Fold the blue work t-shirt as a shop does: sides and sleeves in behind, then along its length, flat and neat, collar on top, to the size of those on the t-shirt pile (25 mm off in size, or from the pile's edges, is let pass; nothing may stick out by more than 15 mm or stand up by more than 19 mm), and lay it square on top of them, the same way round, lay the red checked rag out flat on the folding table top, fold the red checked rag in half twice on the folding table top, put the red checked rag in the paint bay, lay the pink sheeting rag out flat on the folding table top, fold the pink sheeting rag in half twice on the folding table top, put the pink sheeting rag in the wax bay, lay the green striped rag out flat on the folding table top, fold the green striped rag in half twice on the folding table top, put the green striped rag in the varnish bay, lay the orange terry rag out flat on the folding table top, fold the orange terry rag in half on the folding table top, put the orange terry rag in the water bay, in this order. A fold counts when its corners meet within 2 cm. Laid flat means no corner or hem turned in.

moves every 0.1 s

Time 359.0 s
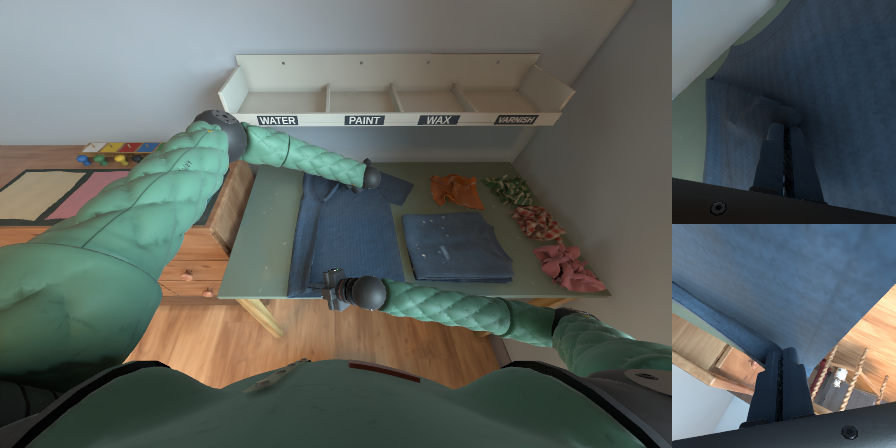C553 R481669322425558532515562423002e643642279 L505668446453562562560574471004e432566368 E500552

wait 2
R498499499 L498498499
R497499499
L498498499
hold
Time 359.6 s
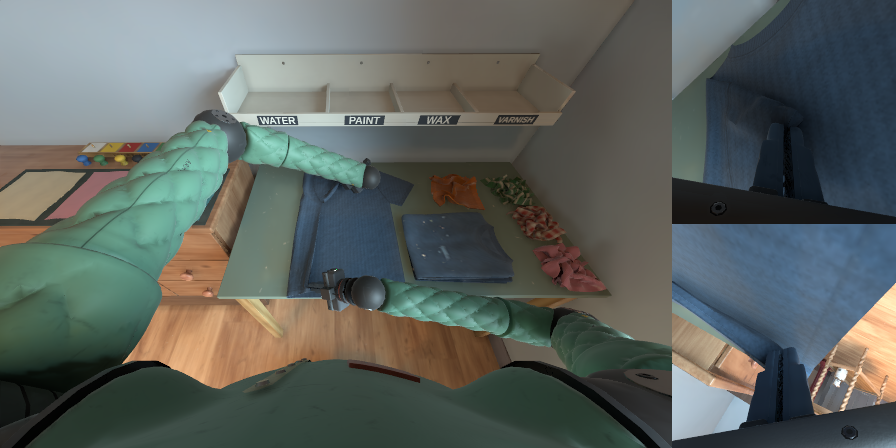C553 R480669322425558532515562423002e643642280 L504668446453563562560574471004e431566368 E500552

hold
R502500498e502499497 L502500499
R505500498e504500492 L504502498
R507500497e505500490 L505502498
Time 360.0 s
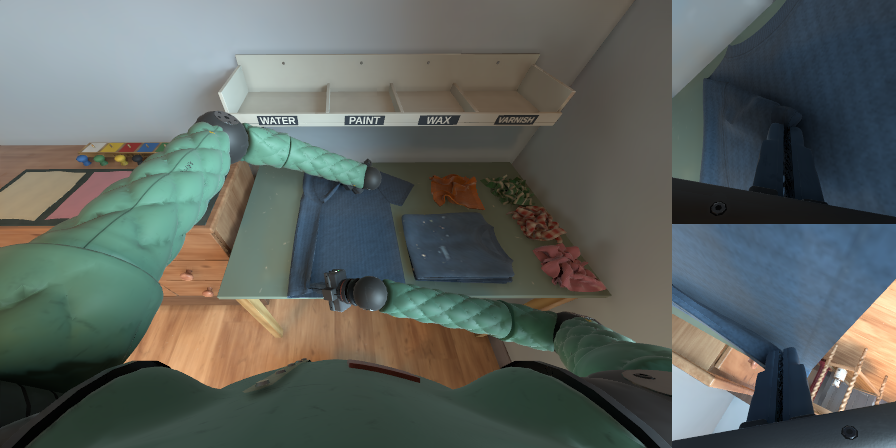C553 R482670322425558531515562423002e644643277 L506669446453562562560574471004e432567368 E500552

R506500498e505500491 L504501498
R503500498
L500499499
hold
hold
